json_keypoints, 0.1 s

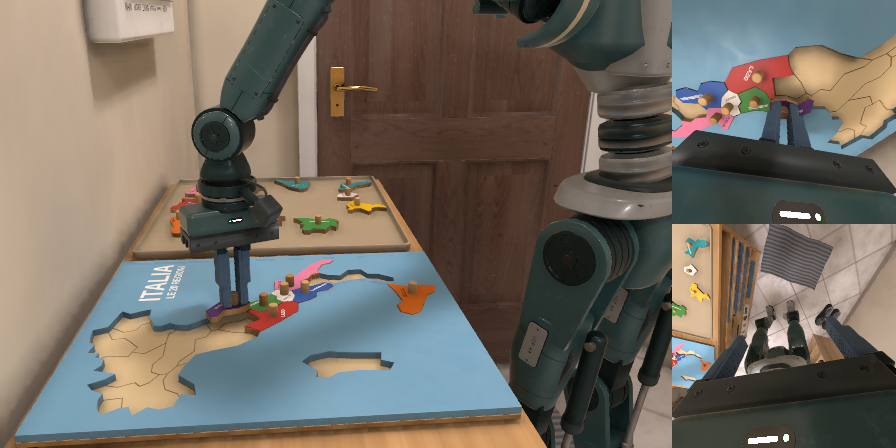R 332 -120 386, 0 0 -100, 0 -100 0, 110. L 123 662 40, 0 0 -100, 15 99 0, 10. Base. Camera -531 973 375, 77 -55 -32, -59 -81 0
{"right": {"points": [331.6, -120.1, 505.8, 331.6, -55.0, 385.9, 331.5, -185.0, 385.8]}, "left": {"points": [122.9, 661.8, 160.0, 125.4, 676.7, 40.0, 120.8, 646.5, 40.0]}, "base": [0.0, 0.0, 0.000]}

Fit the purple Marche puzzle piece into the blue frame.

{"right": {"points": [331.8, -120.1, 505.7, 331.8, -55.0, 385.8, 331.8, -185.0, 385.7]}, "left": {"points": [123.0, 661.9, 158.8, 124.7, 671.7, 38.8, 121.6, 651.6, 38.8]}, "base": [0.1, 0.0, 0.000]}
